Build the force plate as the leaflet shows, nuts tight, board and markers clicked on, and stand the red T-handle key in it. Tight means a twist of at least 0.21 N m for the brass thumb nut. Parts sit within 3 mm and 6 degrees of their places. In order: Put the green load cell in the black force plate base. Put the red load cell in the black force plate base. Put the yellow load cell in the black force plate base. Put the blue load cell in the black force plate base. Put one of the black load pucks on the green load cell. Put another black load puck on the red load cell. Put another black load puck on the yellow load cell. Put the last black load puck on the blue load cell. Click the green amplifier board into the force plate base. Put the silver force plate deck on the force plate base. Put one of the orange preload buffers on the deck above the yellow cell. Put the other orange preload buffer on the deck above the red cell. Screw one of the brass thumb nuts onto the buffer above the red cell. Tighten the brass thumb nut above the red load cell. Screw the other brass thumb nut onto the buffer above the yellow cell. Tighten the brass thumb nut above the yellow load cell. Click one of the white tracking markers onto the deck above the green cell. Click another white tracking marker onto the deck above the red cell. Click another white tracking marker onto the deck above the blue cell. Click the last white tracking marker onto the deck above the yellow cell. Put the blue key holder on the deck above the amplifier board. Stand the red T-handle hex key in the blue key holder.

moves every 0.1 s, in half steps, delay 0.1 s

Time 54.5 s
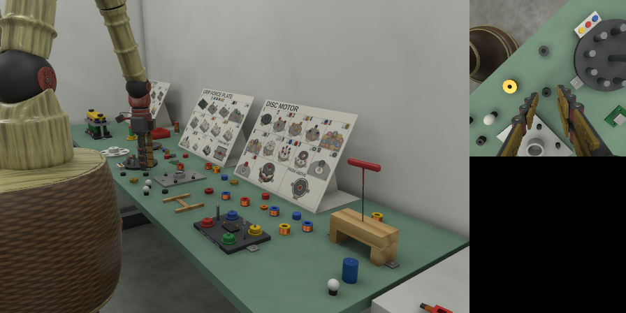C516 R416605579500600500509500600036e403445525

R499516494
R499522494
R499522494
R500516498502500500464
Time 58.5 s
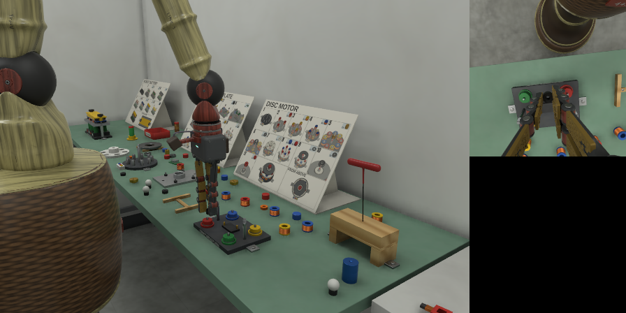C516 R485595457499600501451499587017e437431456

R544512454498492499500
R528514473
R514516488498498499500
R504514499
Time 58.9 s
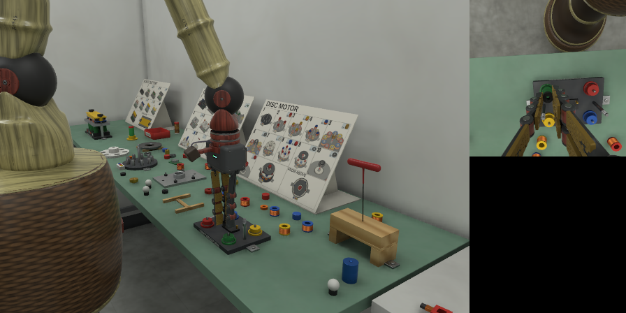C516 R494599448499600501447499585017e444436451

hold
R498500500
hold
hold
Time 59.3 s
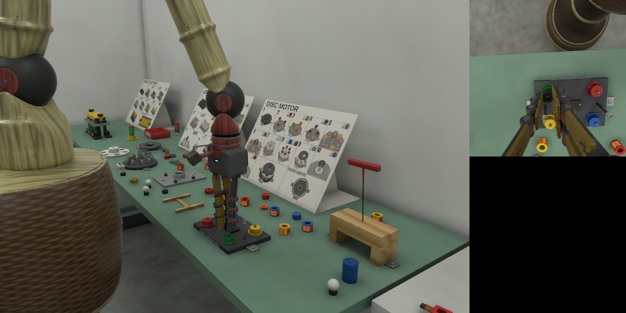C516 R494600448500600500446500584017e446437451

hold
hold
hold
R497496503
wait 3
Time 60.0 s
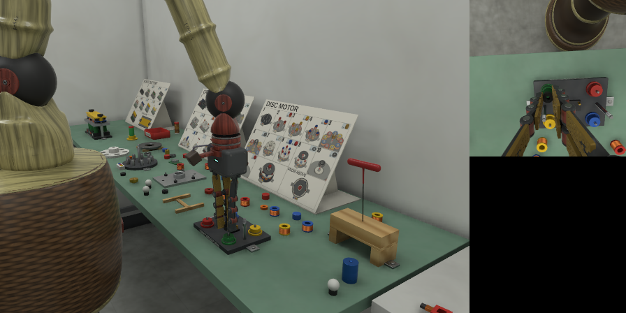C516 R494600448500600500446500584017e446437451

R499502502
R499508502
R499512502
R498512500
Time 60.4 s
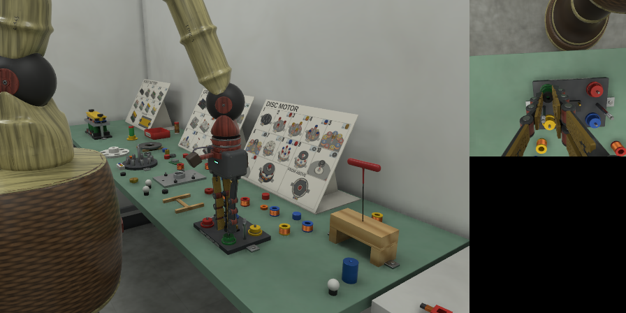C516 R494602449499600500446500584017e447438451

R498512500
R498510500500500498513
R498504500
hold
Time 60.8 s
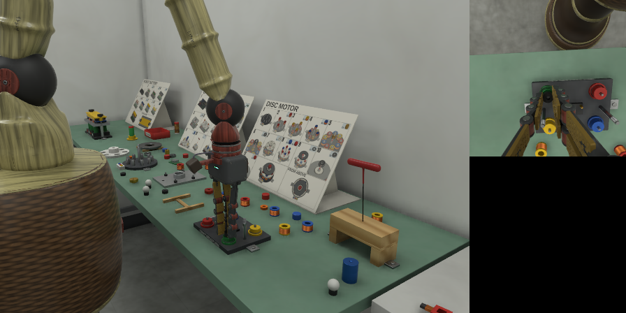C516 R494605449500600500446500584017e449440451

hold
hold
hold
hold
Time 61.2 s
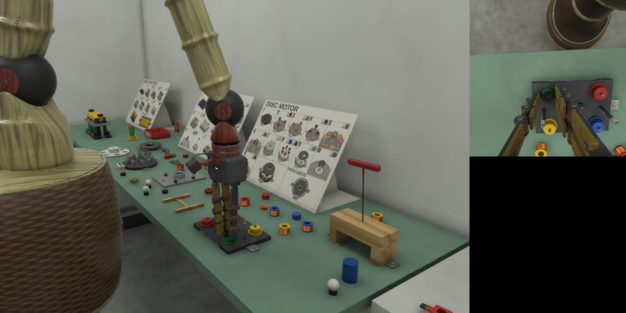C516 R494605449500600500446500584030e449440451

hold
R498486500
R497474503
R487466514500496500500
R474466529500492500500
R459468553500486500500
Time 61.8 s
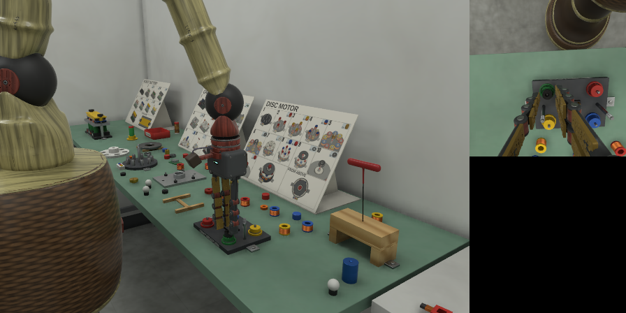C516 R493601449500600500445500584030e446437452

R446472575500480500500
R435480588500476502500
R430486593500474502503
R429490596502472501500
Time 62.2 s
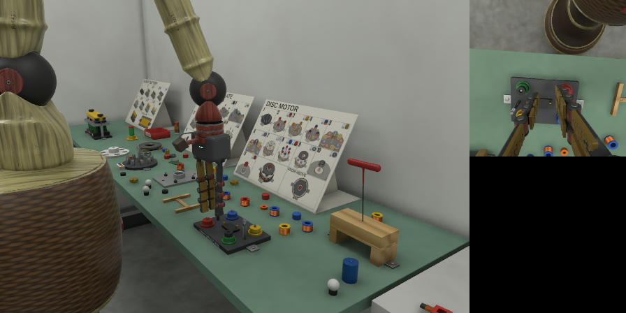C516 R483595463501600499435501576030e437432459

R429492596502472501500
R430494593502474501500
R428496594502474501500
R429498596502472501500
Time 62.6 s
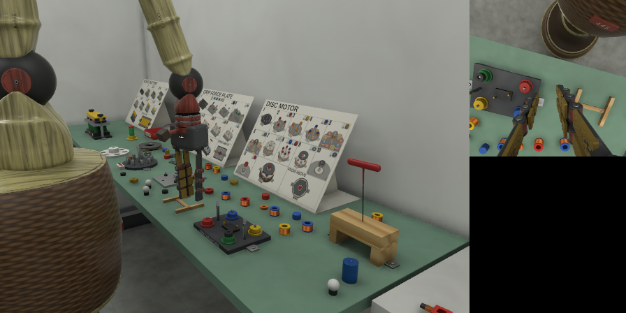C516 R469594483501600499422501562033e428429469

R429498596502472501500
R428500594502474501500
R430500593505474503500
R430502593505472503500
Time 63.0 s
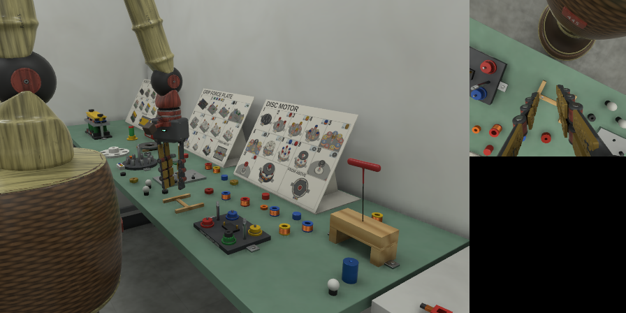C516 R454594502501600498411502546033e420428480

R431502595503472503500
R428502594502474501500
R428504594503474503500
R428504594503474503500
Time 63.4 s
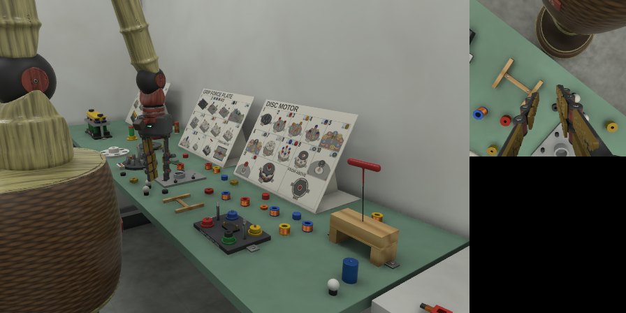C516 R439595522501600499404502528033e413429490

R431506595503474503500
R431506595503472503500
R430506593503472503500
R430506593502474501500
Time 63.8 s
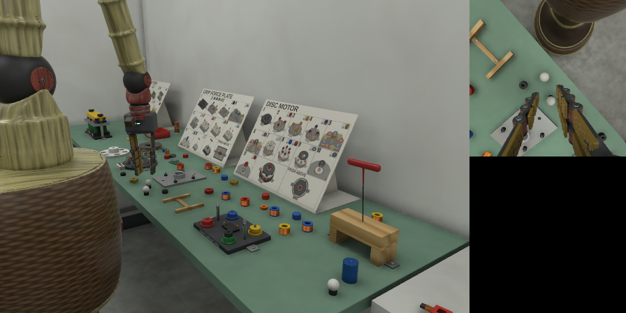C516 R425597541501600499400501509033e406432502

R430508593502474501500
R430512593503472503500
R432514593503474503500
R435514588502476501500
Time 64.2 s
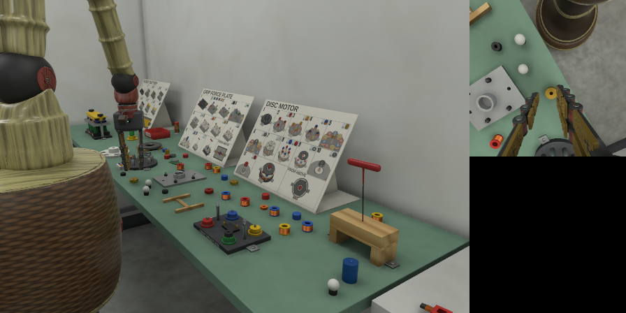C516 R410599560501600499401501489033e399436513

R439514581502476501500
R451514561502482501500
R467514543502488501500
R481512525502492501500
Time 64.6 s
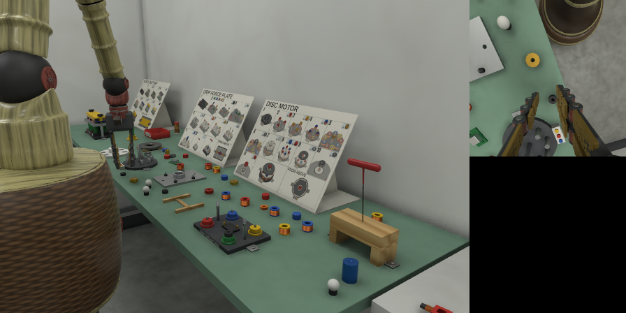C516 R398603577501600499403501474033e392442523

R489510513
R495504505500498502500
hold
hold
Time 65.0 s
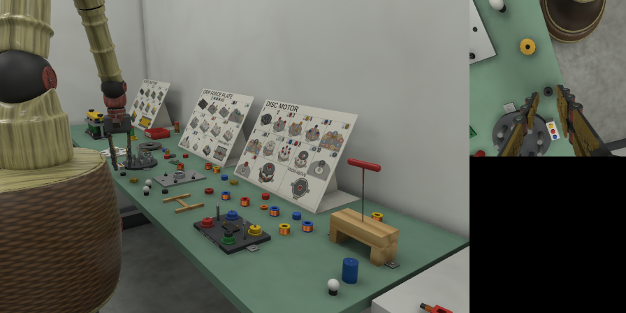C516 R395605580500600499405500470033e391445526

hold
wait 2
R499498494
hold
R499496496
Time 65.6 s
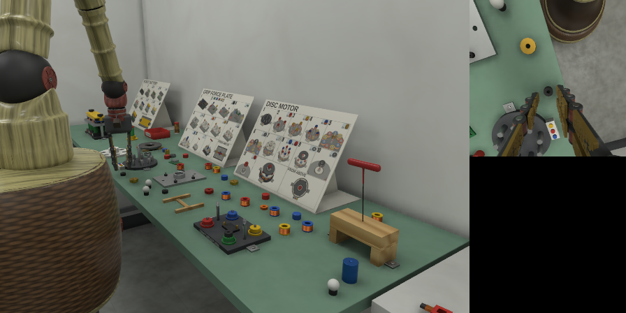C516 R395605580500600499405500470033e391445526

hold
hold
R499506496
R499518496502500500500
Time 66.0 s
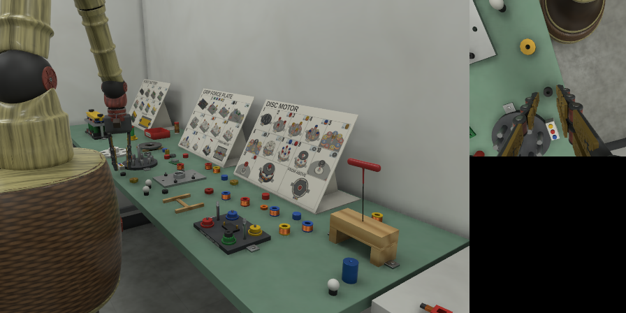C516 R395605580500600499405500470033e391445526

R499526496
R500524498500500500467
R500514498500500500500
R500506498
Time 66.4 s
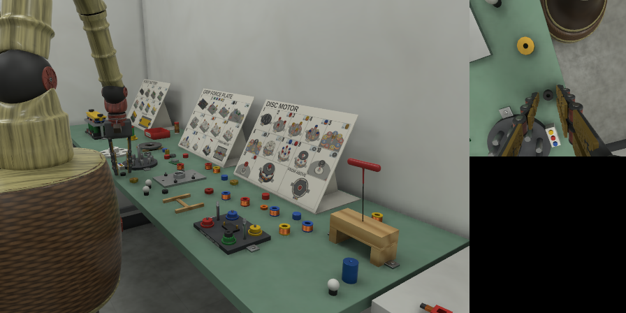C516 R395610580500600500405500470033e391448529

hold
hold
hold
hold
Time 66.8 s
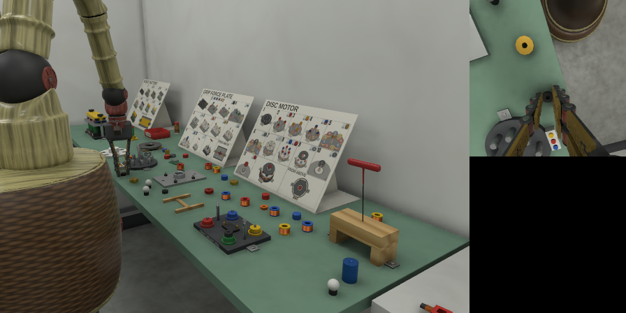C516 R395612580500600500405500470018e391449530

hold
hold
R499486496
R502474493
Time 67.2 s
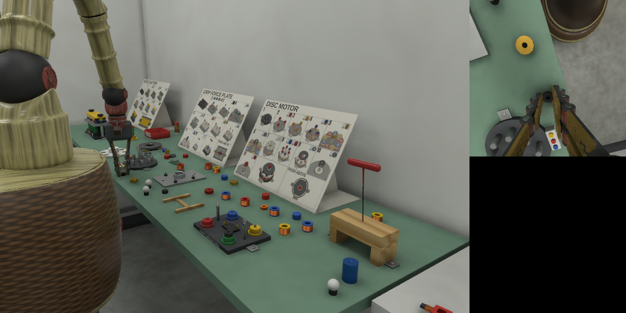C516 R395612580500600500405500470017e391449530

R513464478500506500500
R527462458500514500500
R545464438500520500500
R557468420500526500500
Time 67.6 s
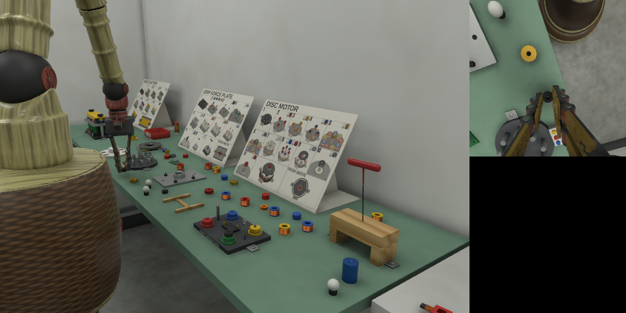C516 R398606576500600500403500475017e393444524

R566472410498530500500
R568476407498532499500
R567480405498532499500
R569484405498532499500
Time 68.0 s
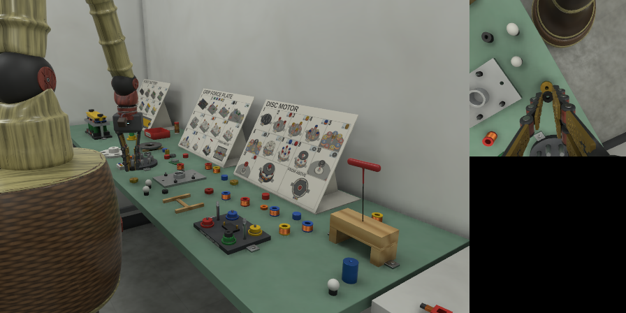C516 R411600559499600501400499495017e400437513

R569484403498530499500
R571486402498530499500
R571488402498532499500
R571490402498532499500
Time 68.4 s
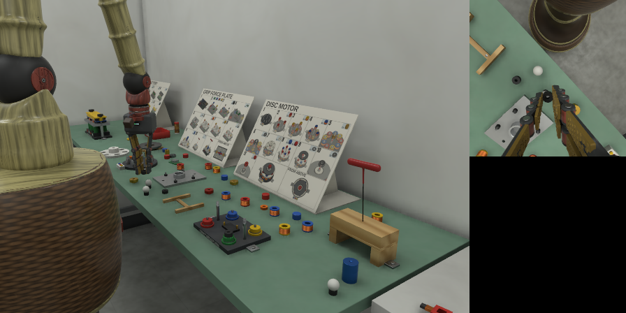C516 R426597540499600501401499517017e408432501

R569490403497532497500
R569490405497532497500
R571490404497532497500
R571492402498532499500
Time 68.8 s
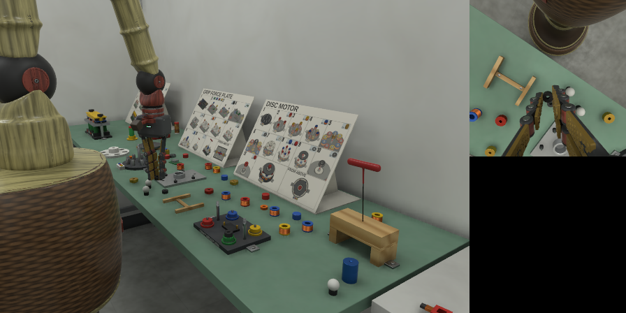C516 R441595521499600501408499539017e415429489

R571494402498532499500
R571496402498532499500
R571496402497532497500
R571498402495532497500
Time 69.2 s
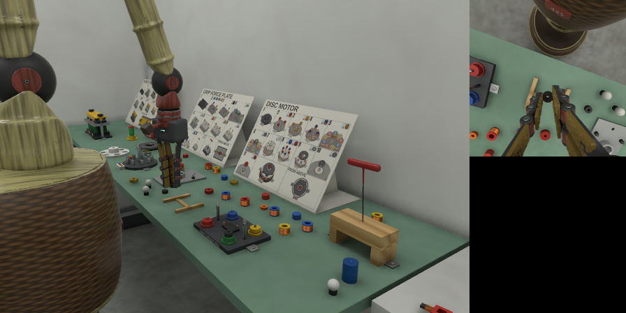C516 R456595502499600502419498559017e423428478

R573500402496532499500
R571502404498532499500
R565506412498528499500
R554508425496524499500
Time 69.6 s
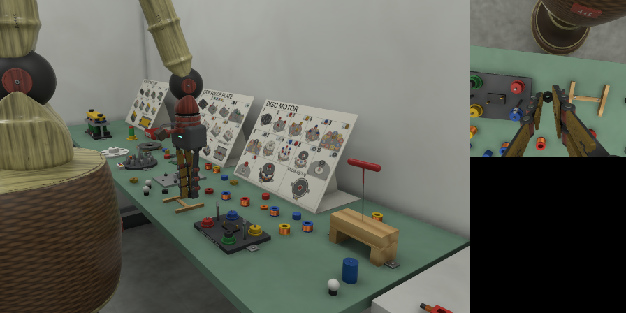C516 R471595482499600502435498576017e431430468

R538514445496518499500
R523516468498510499500
R511516485
R503512495498502499500
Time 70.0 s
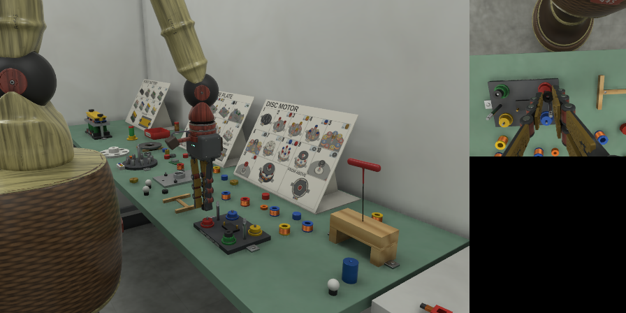C516 R480598471499600501446499584017e437433463

R498508500
hold
hold
hold
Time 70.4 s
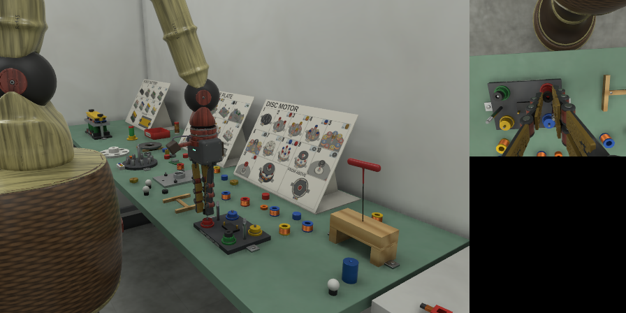C516 R480600470500600499447500585017e439434464

R500502498
R500508498
R500512498
R500512498
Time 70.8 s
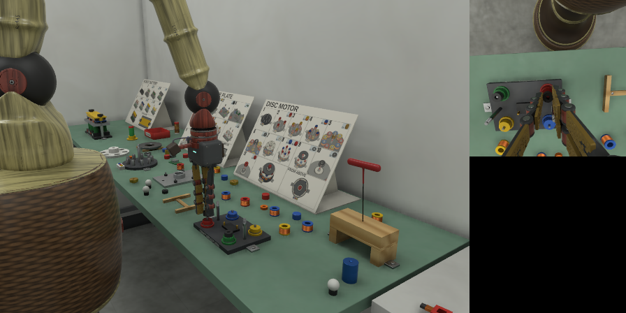C516 R480602470500600500447500585017e440435464

R498512499
R498510499502500500513
hold
R498500499
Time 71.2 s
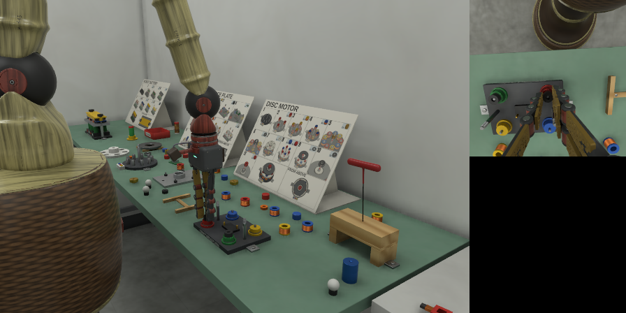C516 R480604470500600500447500585017e442437464

hold
hold
hold
hold
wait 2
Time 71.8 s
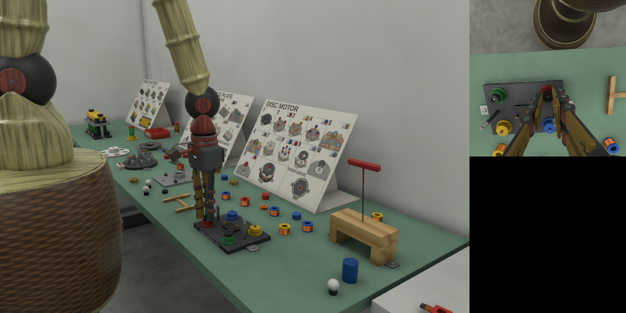C516 R480605470500600500447500585018e442437464

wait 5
R498498500
hold
hold
hold
R498486500
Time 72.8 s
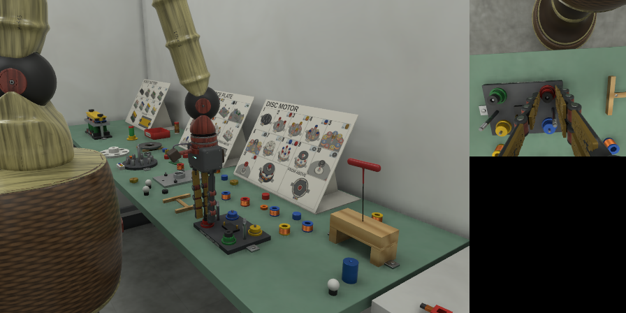C516 R480605470500600500447500585030e443437464

R497476503
R491468513
R482468527
R470474553500502500500
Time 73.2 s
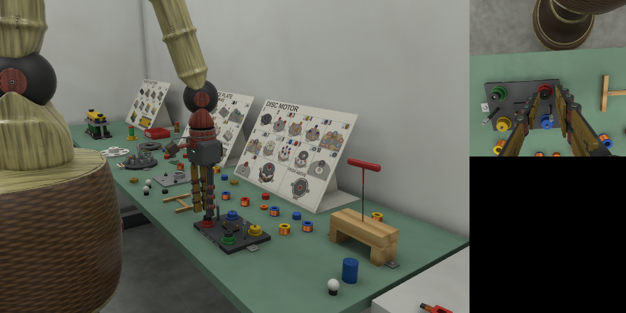C516 R479600472500600500447500585030e439435464

R456482574500504500504
R448490589500506500500
R443494596500506502500
R442498599502506501500
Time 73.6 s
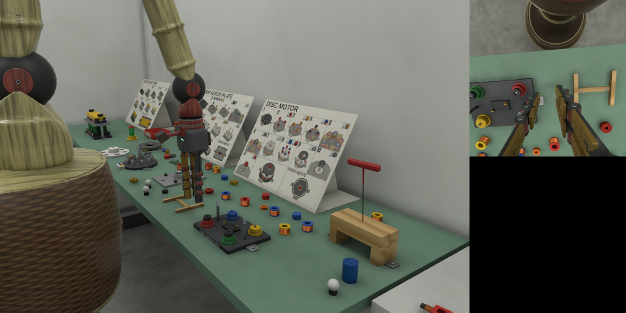C516 R470597488501600499449501586030e432431471

R442502599504506501500
R442506599504506501500
R441508597502506501500
R442510599502506501500
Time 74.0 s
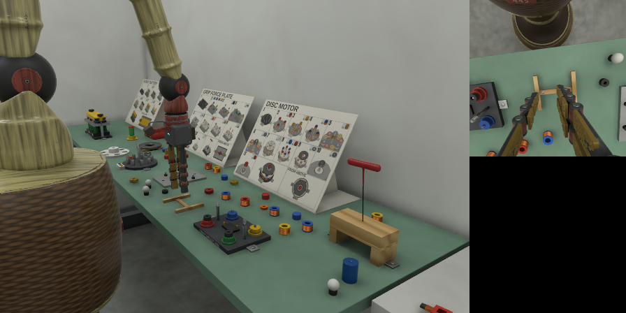C516 R458598508501600499453501588034e426431483

R443512596
R447514587505504503500
R454514573505504503500
R466512554502504501500
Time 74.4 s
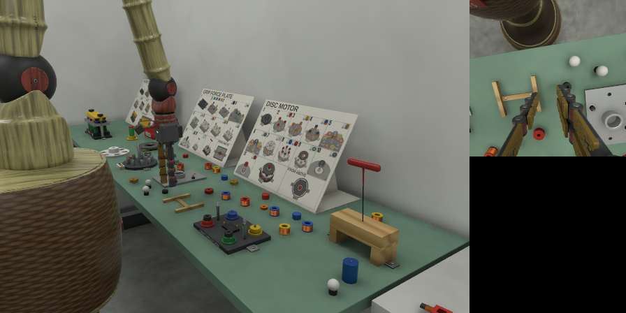C516 R446602527501600499456501590034e421434496

R476510537502504501500
R487510522
R491510513
R495506505
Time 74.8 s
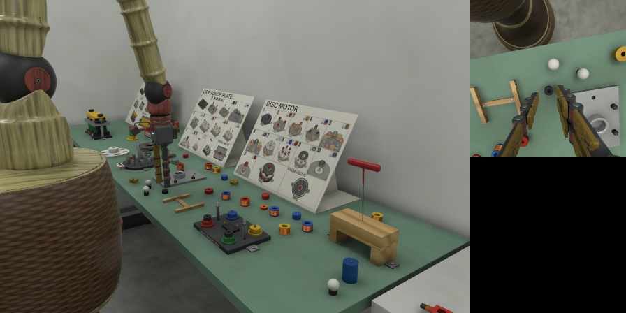C516 R442604534500600499458501591034e419437502

hold
hold
hold
hold
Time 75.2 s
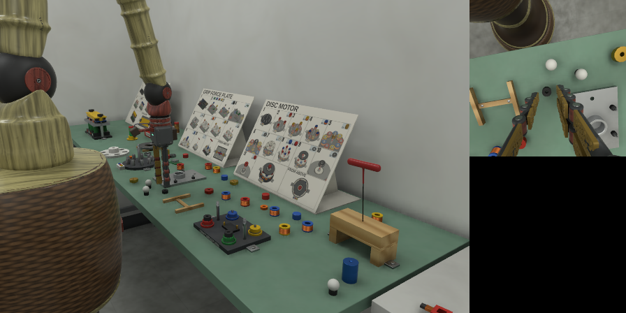C516 R442605535500600500458500591034e420438503

hold
hold
R501496496
hold
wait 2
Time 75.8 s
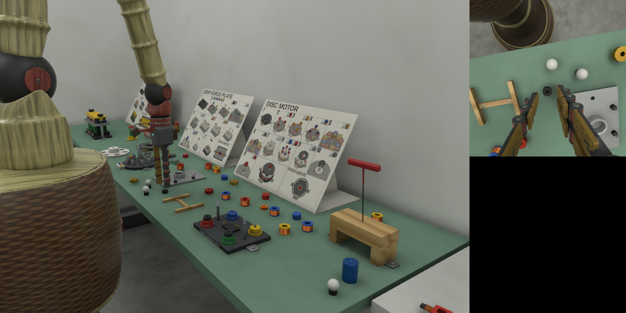C516 R442605535500600500458500591034e420438503

R498502499
R498508499
R499516496
R499522494
R499522494
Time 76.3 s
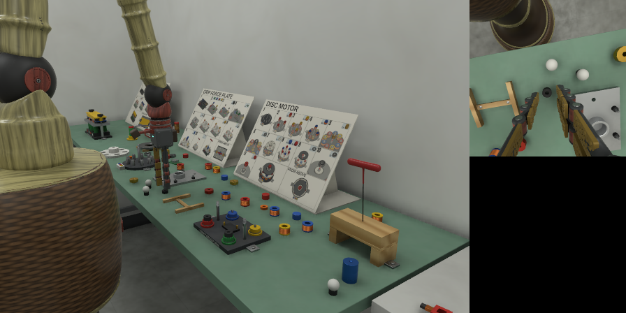C516 R442607535500600500458500591034e421439504

R499516496500500500466
R500506498
R500502498
R500498498
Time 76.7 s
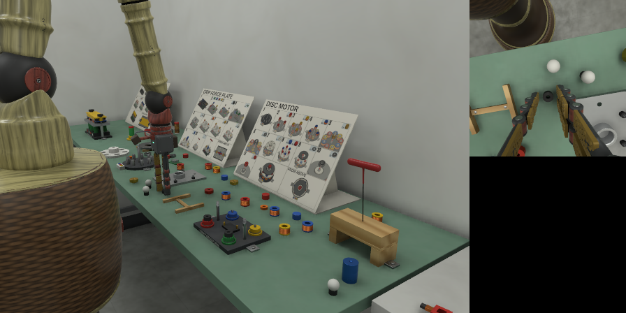C516 R442611534500600500458500591034e423442507

hold
hold
hold
hold
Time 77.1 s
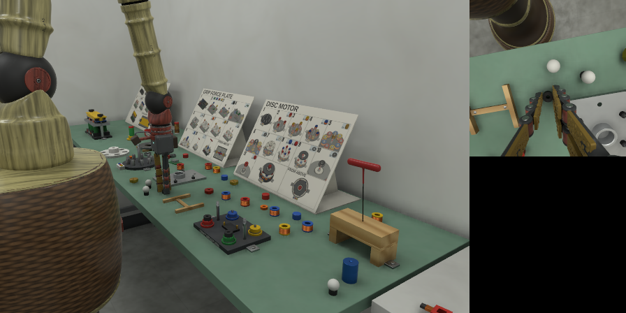C516 R442612534500600500458500591018e423442507

hold
R499486496
R501474494
R514464480
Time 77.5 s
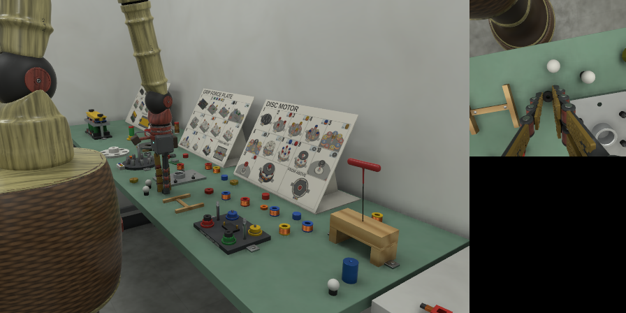C516 R442611534500600500458500591017e422442506

R531464459500498500500
R553464440
R568468424500496500500
R576472416500496498500
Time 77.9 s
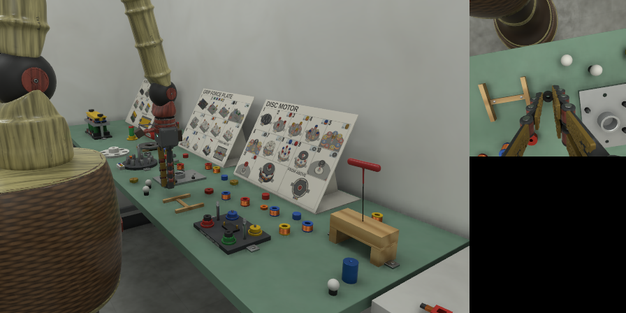C516 R448604527500600501457499590017e423437498

R582476414498496499500
R584478416496496499500
R587482417495496497500
R587484419497496497500
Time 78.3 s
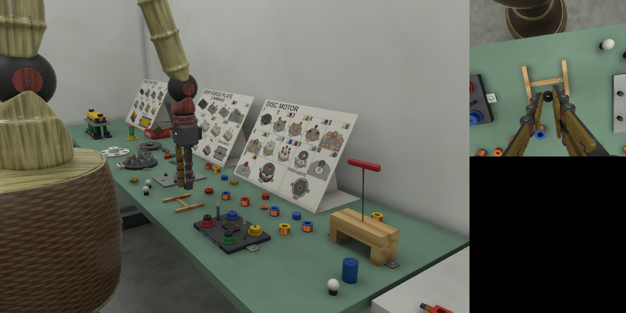C516 R465599511499600501454498589017e430434485

R589486419498496499500
R589488419498494499500
R589490417
R584490414497496497500
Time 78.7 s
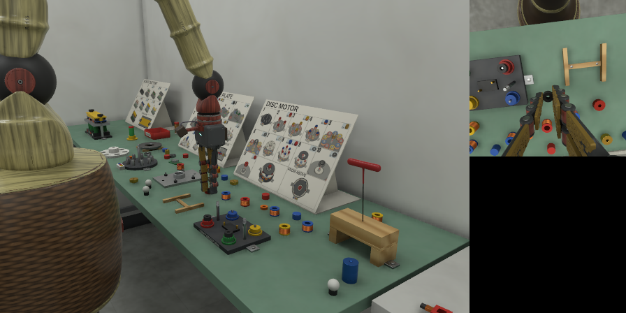C516 R484597495499600501451498587017e438434475

R581492408498496499500
R573496404498496499500
R565500402498496499500
R550502408498496499500
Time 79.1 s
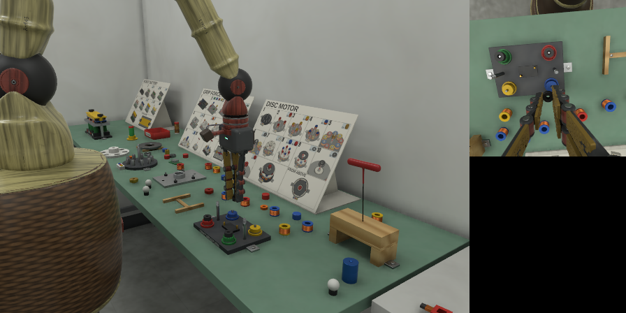C516 R501596477499600501449498586017e446437466

R535504417498496499500
R520510439
R510514465
R503516485
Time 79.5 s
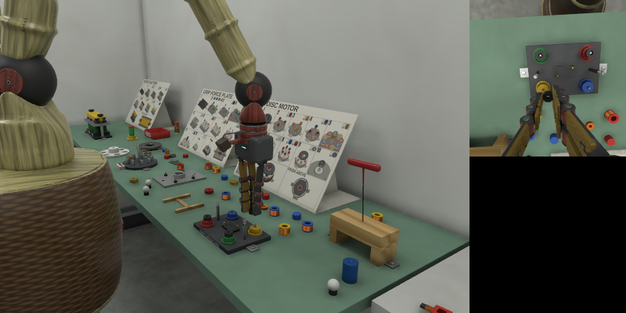C516 R510597460499600501447498584017e451440457

R500514498
hold
R496500501
hold
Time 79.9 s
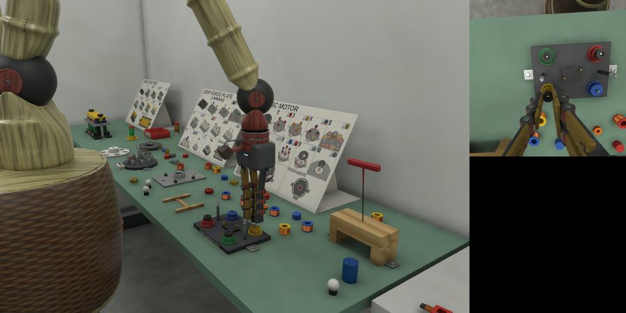C516 R510600458500600500446500584017e454442456

hold
hold
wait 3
R497496503
hold
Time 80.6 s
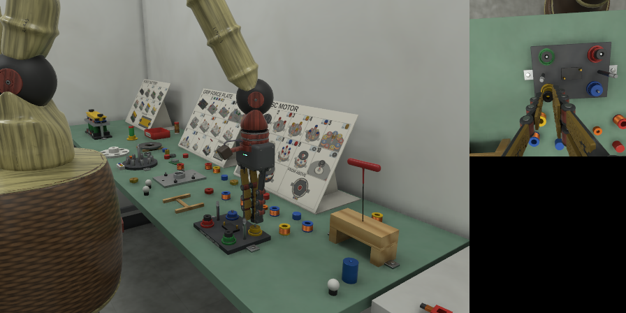C516 R510600458500600500446500584017e453442456

hold
hold
R499502502
R499508504
